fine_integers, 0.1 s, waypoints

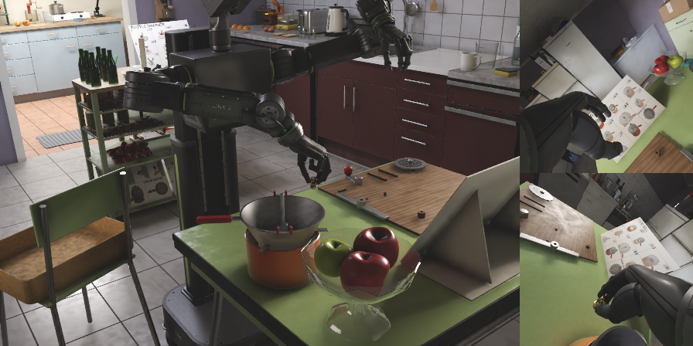R 573 -63 182, 1 0 -100, 56 83 0, 9, tips 13 28 104, 20 49 106, 5 51 105, -8 35 47, -18 35 43. L 522 258 399, 25 -5 -97, -95 17 -26, 42, tips 12 -12 104, 20 -66 105, 5 -67 105, -8 -34 55, -18 -33 50. Camera 1502 -818 671, -78 51 -37, 56 83 -4
57266,-6328,18214,9276,29969,49,895,1305,2838,10423,1971,4907,10552,525,5078,10492,-828,3541,4719,-1820,3469,4330,52244,25776,39928,-19006,22735,-3061,4182,1247,-1200,10438,2025,-6632,10493,541,-6651,10510,-843,-3382,5515,-1823,-3261,5005

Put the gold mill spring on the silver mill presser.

61082,-16802,25401,14450,27795,-41,0,1388,3695,10172,1876,4421,10400,515,4622,10399,-840,3470,4787,-1745,3342,4439,52233,25705,39940,-19010,22731,-3061,4280,1253,-1203,10439,2022,-6635,10491,544,-6637,10507,-884,-3453,5370,-1803,-3257,5011
